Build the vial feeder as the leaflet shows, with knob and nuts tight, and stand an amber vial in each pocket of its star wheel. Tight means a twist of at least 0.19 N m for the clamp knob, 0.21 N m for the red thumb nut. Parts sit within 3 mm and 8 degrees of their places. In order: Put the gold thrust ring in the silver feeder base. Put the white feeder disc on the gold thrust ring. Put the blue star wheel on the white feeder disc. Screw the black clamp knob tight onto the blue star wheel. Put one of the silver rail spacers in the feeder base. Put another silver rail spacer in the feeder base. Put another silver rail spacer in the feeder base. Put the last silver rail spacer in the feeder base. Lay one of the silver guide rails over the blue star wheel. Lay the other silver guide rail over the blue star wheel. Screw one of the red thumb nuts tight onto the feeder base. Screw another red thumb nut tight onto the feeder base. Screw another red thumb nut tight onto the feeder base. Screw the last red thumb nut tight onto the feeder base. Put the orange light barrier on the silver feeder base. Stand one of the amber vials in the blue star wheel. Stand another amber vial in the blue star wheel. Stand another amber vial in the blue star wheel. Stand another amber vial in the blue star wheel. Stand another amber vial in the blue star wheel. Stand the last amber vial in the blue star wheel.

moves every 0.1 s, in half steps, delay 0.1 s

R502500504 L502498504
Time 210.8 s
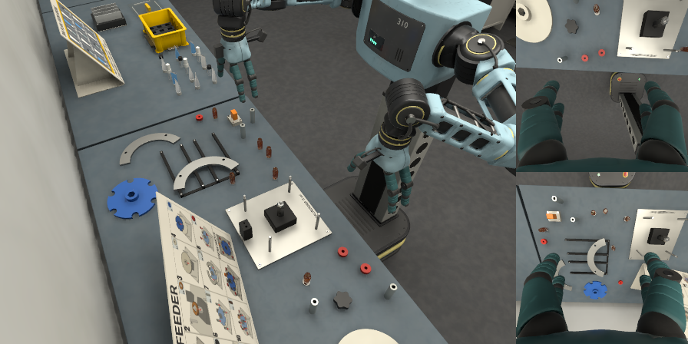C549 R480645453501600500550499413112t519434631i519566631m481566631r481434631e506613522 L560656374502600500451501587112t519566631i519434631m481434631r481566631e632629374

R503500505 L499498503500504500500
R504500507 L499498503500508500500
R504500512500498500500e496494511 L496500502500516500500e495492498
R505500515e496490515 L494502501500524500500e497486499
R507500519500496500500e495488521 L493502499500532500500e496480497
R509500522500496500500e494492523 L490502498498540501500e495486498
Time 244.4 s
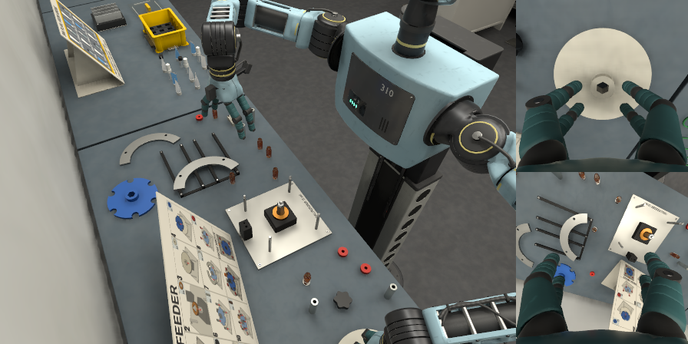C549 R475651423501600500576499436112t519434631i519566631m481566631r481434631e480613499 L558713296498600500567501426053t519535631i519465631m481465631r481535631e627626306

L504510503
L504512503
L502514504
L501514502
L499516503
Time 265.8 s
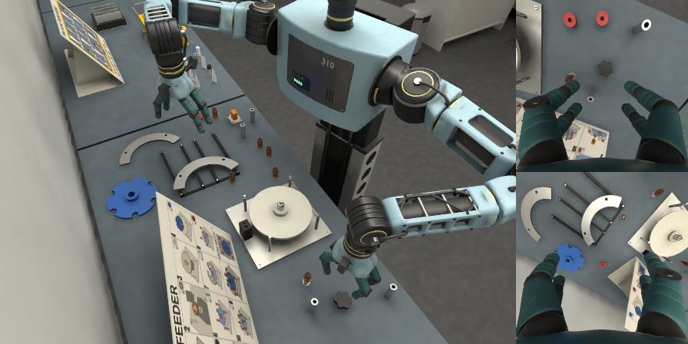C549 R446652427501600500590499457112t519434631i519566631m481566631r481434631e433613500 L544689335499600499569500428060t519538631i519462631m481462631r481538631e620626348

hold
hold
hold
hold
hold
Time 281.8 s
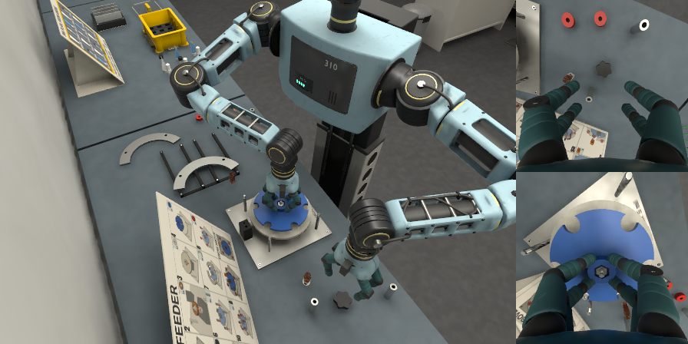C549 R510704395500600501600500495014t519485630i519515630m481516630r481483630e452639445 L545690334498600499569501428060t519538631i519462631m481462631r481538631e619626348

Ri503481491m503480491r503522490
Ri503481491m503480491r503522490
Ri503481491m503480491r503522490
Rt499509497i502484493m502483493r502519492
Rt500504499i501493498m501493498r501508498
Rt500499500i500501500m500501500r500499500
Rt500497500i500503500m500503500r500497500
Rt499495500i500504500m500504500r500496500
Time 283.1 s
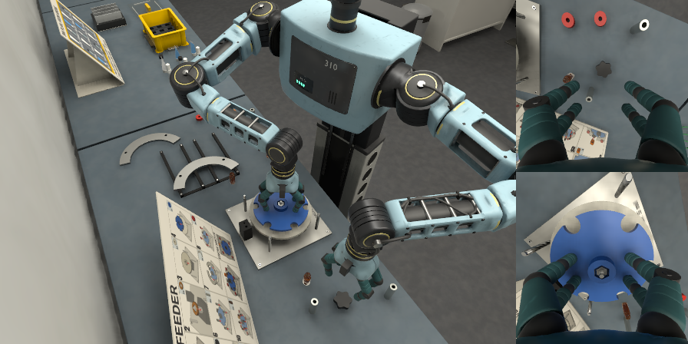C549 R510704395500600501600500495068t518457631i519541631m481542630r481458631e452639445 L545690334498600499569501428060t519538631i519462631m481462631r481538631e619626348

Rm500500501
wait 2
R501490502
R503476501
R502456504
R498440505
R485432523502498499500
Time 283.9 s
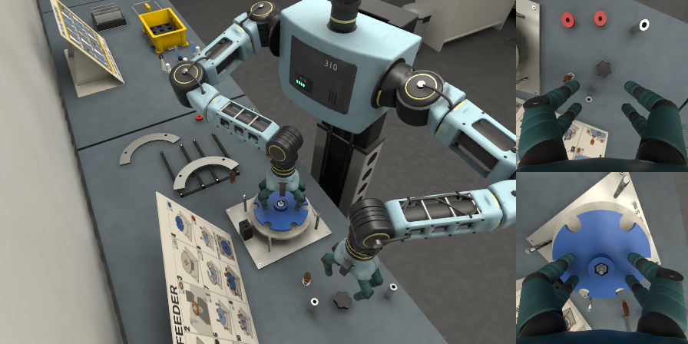C549 R510702395500600501600500495069t518457631i519543631m481543631r481457631e452637445 L545690334498600499569501428060t519538631i519462631m481462631r481538631e619626348

R471432544502492499500
R453446566502486499500
R441462579500478500500
R433478590501472502500
R429488594501466502500
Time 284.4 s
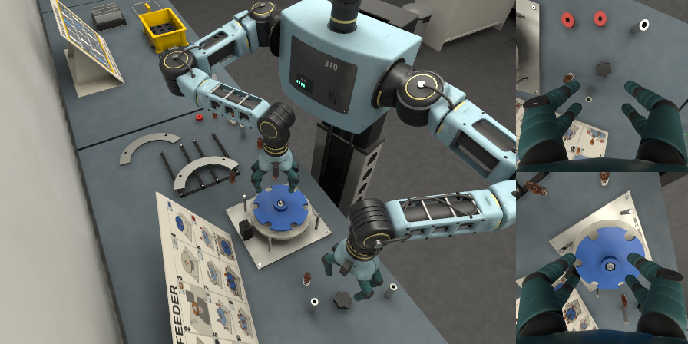C549 R505690403501600501600499501069t518457631i519543631m481543631r481457631e445632452 L545690334498600499569501428060t519538631i519462631m481462631r481538631e619626348

R428494597503462501500
R429496599503462501500
R432500595503464501500
R434504592503466501500
R444504580503470501500
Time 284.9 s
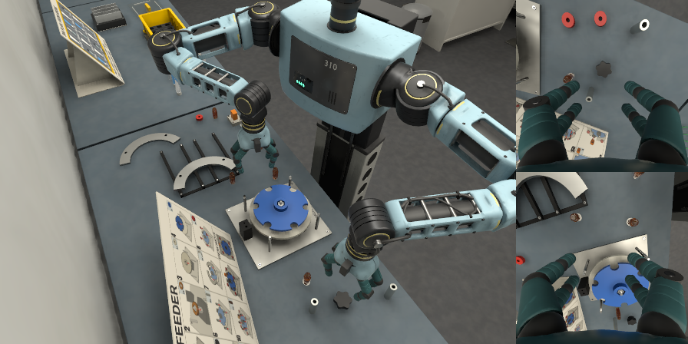C549 R491688421500600500597500525069t518457631i519543631m481543631r481457631e435630474 L545690334498600499569501428060t519538631i519462631m481462631r481538631e619626348

R453504566503474501500
R464502549501482502500
R475502535501486502500
R484500522
hold
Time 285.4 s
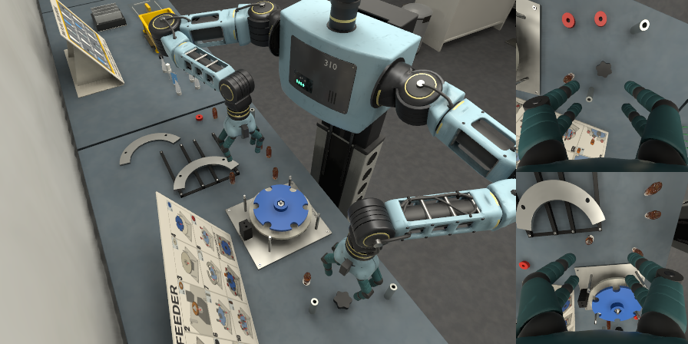C549 R483689432500600501592500539069t518457631i519543631m481543631r481457631e432628492 L545690335498600499569501428060t519538631i519462631m481462631r481538631e619626348

hold
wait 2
Lt500501500r500501500
Lt500507502i500494502m500494502r500506502
Lt500516502i500484502m500484502r500516502
Lt500523501i500476501m500477501r500523501
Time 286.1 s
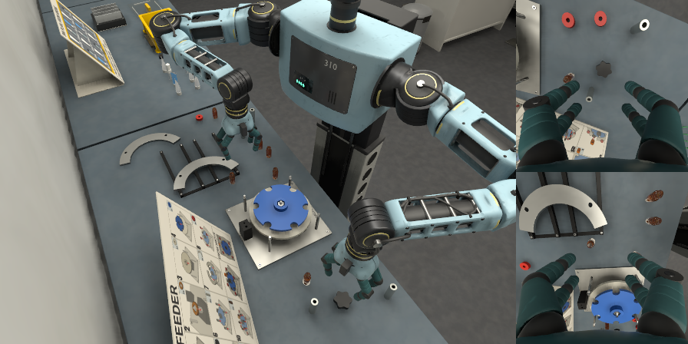C549 R481689434499600501591500542069t518457631i519543631m481543631r481457631e432628494 L545690335498600499569501428062t519540631i519461631m481461631r481539631e619626348

Lt500521499i500478499m500478499r500522499
Li500485498
Lr500508498
hold
hold
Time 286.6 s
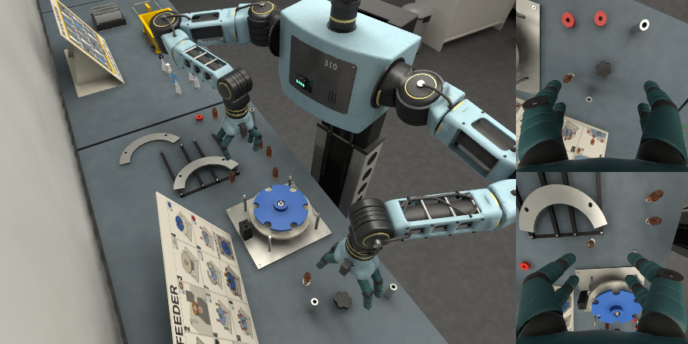C549 R481689434499600501591500542069t518457631i519543631m481543631r481457631e432628494 L545690334498600499569501428112t519566632i519436632m481435632r481564632e619626348

L502506504500496500500t500491500i500509500m500509500r500491500
L502514504500492500500t500488500i500512500m500511500r500488500
L507530505500488500500i500511500m500511500r500488500
L512544505500482500500t500490499i500510499m500510499r500489499
L514558506500478500500t500490499i500511499m500510499r500489499
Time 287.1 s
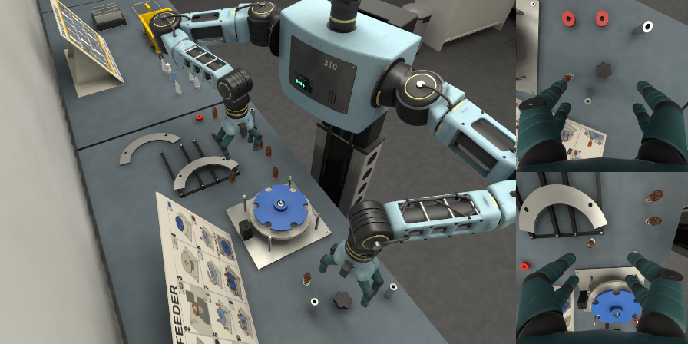C549 R481689434499600501591500542069t518457631i519543631m481543631r481457631e432628494 L545693335498600499572501431092t519554632i519446632m481445632r481554631e619627348

L514566506500476500500t500489500i500511500m500510500r500488500
L513570507500480500500t500489500i500512500m500511500r500489500
L508568507t500495500i500505500m500505500r500494500
L504560504498492501500t500495500i500505500m500504500r500495500
L502550504i500503500m500504500
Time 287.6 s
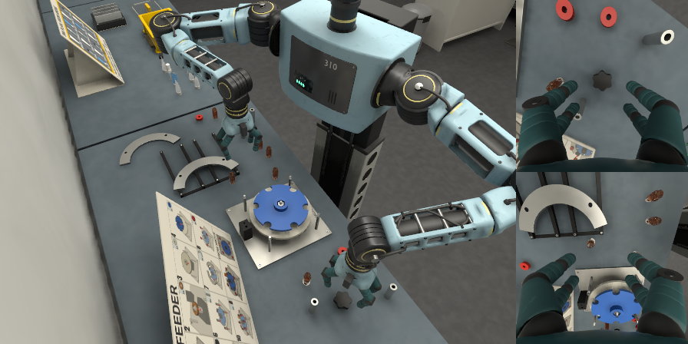C549 R481689434499600501591500542069t518457631i519543631m481543631r481457631e432628494 L547704336499600500580501440065t519541631i519459631m481458631r481541631e620629348

L501536502t500495500i500507500m500507500r500492500
L500524500t500499500i500502500m500503500r500499500
L500512500500500500500
hold
hold
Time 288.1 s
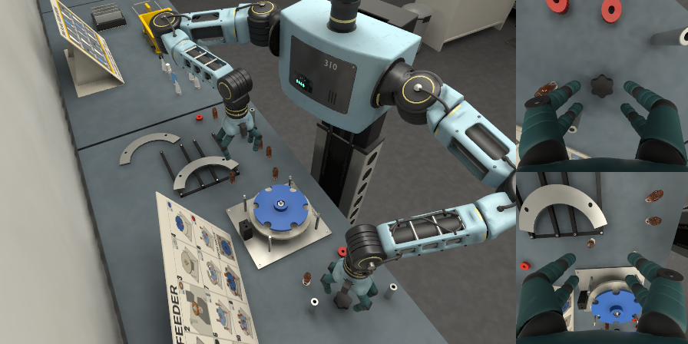C549 R481689434499600501591500542069t518457631i519543631m481543631r481457631e432628494 L547712335499600499581501442058t519538631i519463631m481462631r481537631e618631348

hold
L501500502500504500500t500496500i500503500m500504500r500496500
L501502502500508500500t500495499i500507499m500507499r500492499
L501504502500514500500t500497500i500503500m500503500r500497500
L500506504500518500500t500494499i500510499m500509499r500491499
L499508503500522500500t500500501i500499500m500499500r500501500
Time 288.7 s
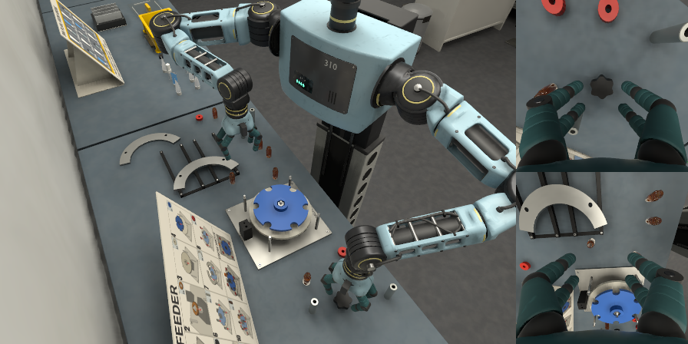C549 R481689434499600501591500542069t518457631i519543631m481543631r481457631e432628494 L547713335499600500579501438051t519534631i519467631m481467631r481533631e618631348

L499508503498526501500t500501500
L501508502498530501500
L501508502498530501500m500498500r500502501
L501508502500530500500
L501508502500530500500
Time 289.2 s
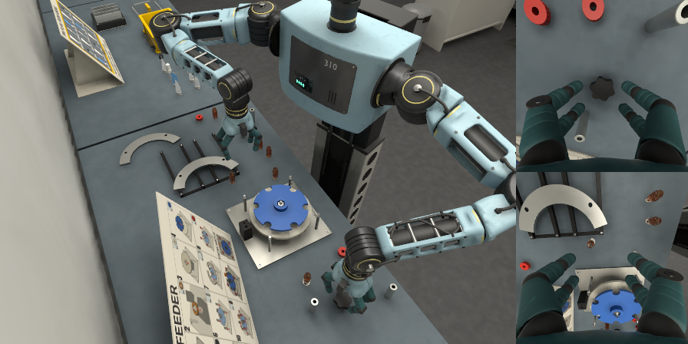C549 R481689434499600501591500542069t518457631i519543631m481543631r481457631e432628494 L547714335498600499567501426051t519534631i519466631m481466631r481533631e618632348

L501510502500530500500
L501512502500530500500
L501514502500528500500
L502516504500526500500
L502522504500518500500
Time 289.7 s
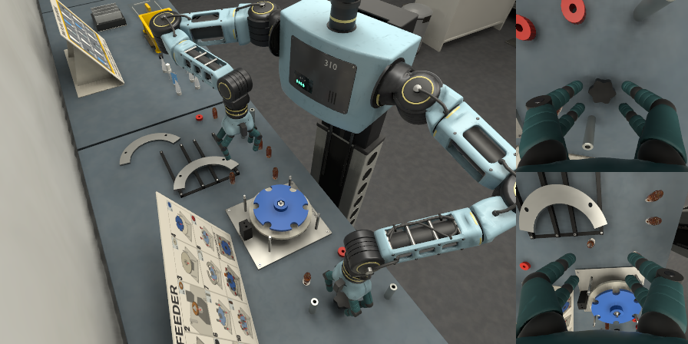C549 R481689434499600501591500542069t518457631i519543631m481543631r481457631e432628494 L547717335498600500550501413052t519534631i519466631m481466631r481534631e617633347

L500528504500512500500
L499526503
L501522502498504501500
L500512500
hold
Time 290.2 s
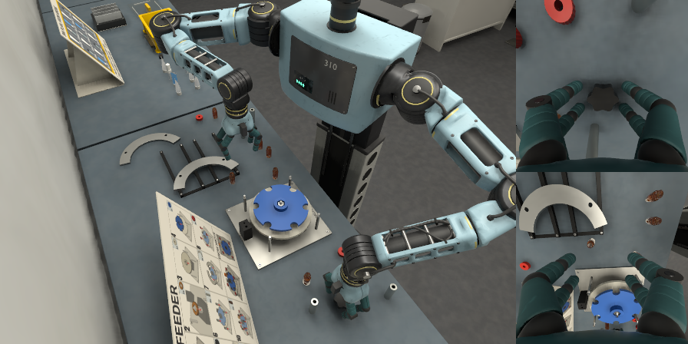C549 R481689434499600501591500542069t518457631i519543631m481543631r481457631e432628494 L547722335498600500543501410052t519534631i519466631m481466631r481534631e616634347

hold
hold
L498498501t500495500i500505500m500505500r500495500
hold
L497498499t500495500m500505500r500495500
Lt500495500i500505500m500505500r500495500
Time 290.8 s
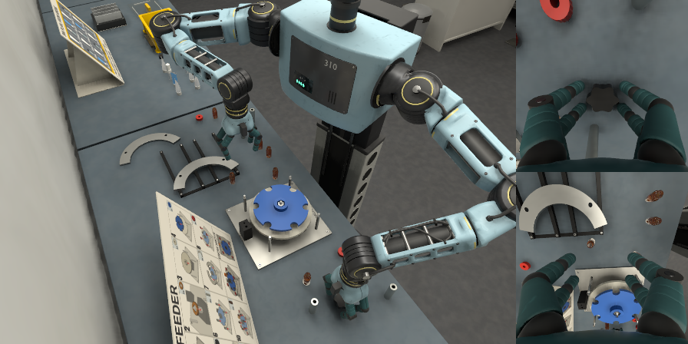C549 R481689434499600501591500542069t518457631i519543631m481543631r481457631e432628494 L547722335498600500543500410044t519530631i519470631m481470631r481530631e616635347

Lt500495500i500505500m500505500r500494500
Lt500495500m500505500r500494500
Lt500495500i500504500m500505500r500494500
Lt500495500i500504500m500505500r500494500
Lt500495500i500504500m500505500r500494500
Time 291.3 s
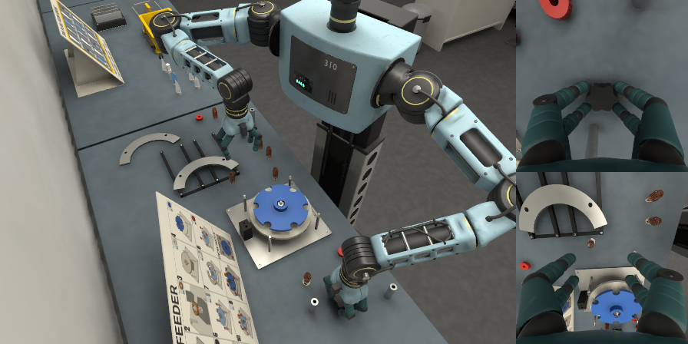C549 R481689434499600501591500542069t518457631i519543631m481543631r481457631e432628494 L547722335498600500543500410032t519523631i519475631m481476631r481523631e616635347

Lt500495500i500504500m500505500r500494500
Lt500495500i500504500m500505500r500494499
Lt500495500i500504500m500505500r500494499
Lt500498499i500503499m500504499
Lt500494498i500511497m500511496r500489496
Lt500489495i500518493m500518492r500482492
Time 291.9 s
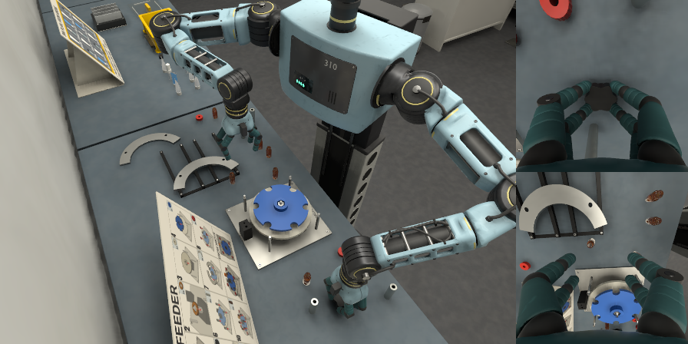C549 R481689434499600501591500542069t518457631i519543631m481543631r481457631e432628494 L547722335498600500543500410023t519518631i519479631m481480632r481517631e616635347

Lt500488495i500520492m500520491r500480491
Lm500519492
Li500518493
L501496502
L499484503
L499466503
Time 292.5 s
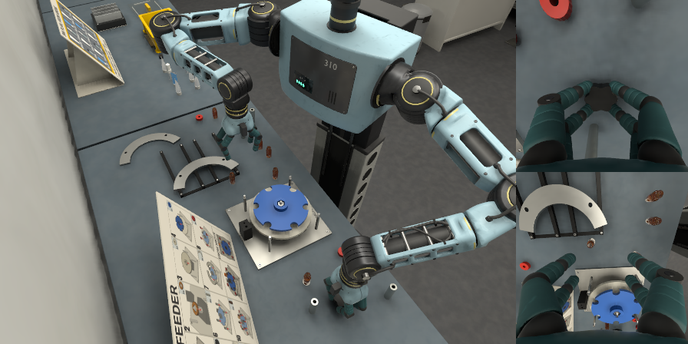C549 R481689434499600501591500542069t518457631i519543631m481543631r481457631e432628494 L547722335498600500543500410020t519517630i519480630m481482631r481516631e616635347

L498438501
L498416501502498499500
L496402506502492499500
L495402512502484499500
L491412518500472500500
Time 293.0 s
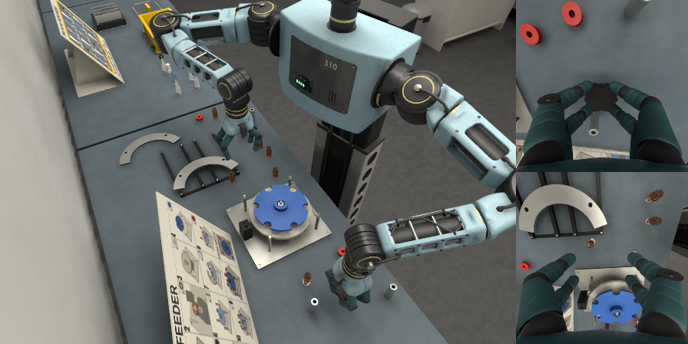C549 R481689434499600501591500542069t518457631i519543631m481543631r481457631e432628494 L546709335498600500545501411020t519517630i519480630m481482631r481516631e618631348

L488426524500462500500
R501500502 L487436527502454499500
L486442530502452499500
L484450530502450499500
L485458532500450500500
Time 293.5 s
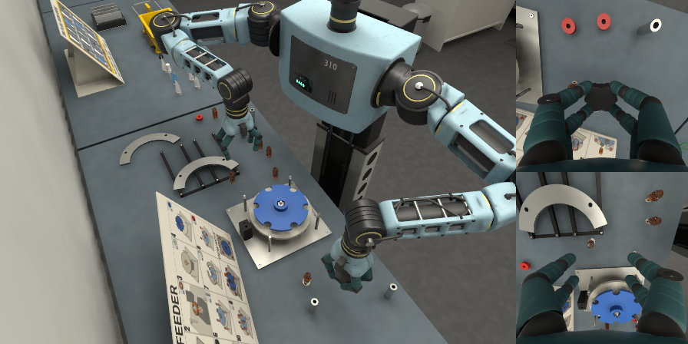C549 R481689434499600501591500542069t518457631i519543631m481543631r481457631e432628494 L544695339498600500567501426020t519517630i519480630m481482631r481516631e619628348

L482470536500450500500
L480482537500452500500
L478492540502452499500e478506487
L478498540500452500500
L477500539500450500500
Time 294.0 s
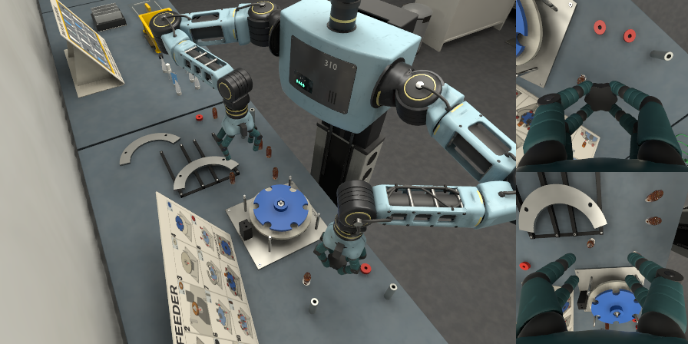C549 R481689434499600501591500542069t518457631i519543631m481543631r481457631e432628494 L541690346499600499586501449020t519517630i519480630m481482631r481516631e616629346

L480500539500450500500
L479500538500450500500
L479500538501452502500
L478500540501452502500
L478498540501452502500
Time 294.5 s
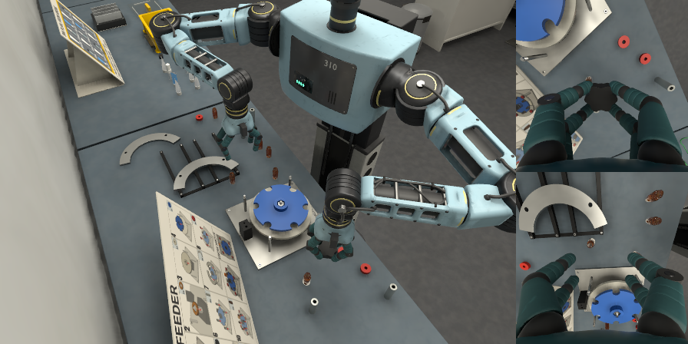C549 R481689434499600501591500542069t518457631i519543631m481543631r481457631e432628494 L536691354499600499599501484020t519517630i519480630m481482631r481516631e612631344

L478498540500450500500
L477498539500450500500
L477500539500452500500
L477500539500452500500
L480502539501452502500
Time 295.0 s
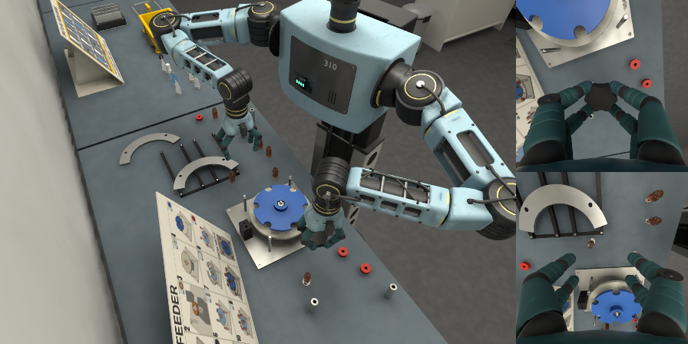C549 R481689434499600501591500542069t518457631i519543631m481543631r481457631e432628494 L531691360499600498599501514020t519516630i519480630m481482631r481516631e605634342

L482500540501450502500
L482500540501450502500
L481500539500450500500
L480500539500452500500
L478500540500452500500
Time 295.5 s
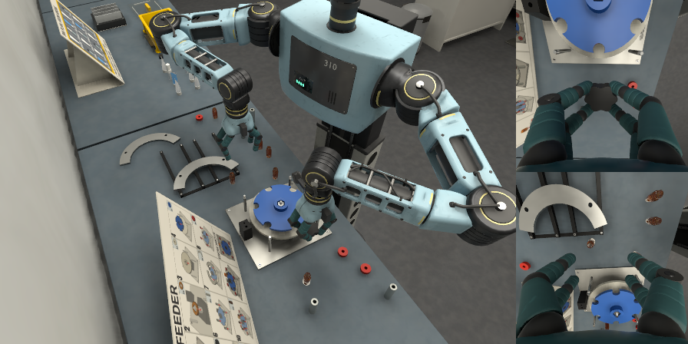C549 R481689434499600501591500542069t518457631i519543631m481543631r481457631e432628494 L527691369500600498587501549020t519516630i519480630m481482631r481516631e599638341

L478498540500452500500
L479498542501450502500
L480498541500450500500e457514499
L480500541500450500500
L480500539500450500500
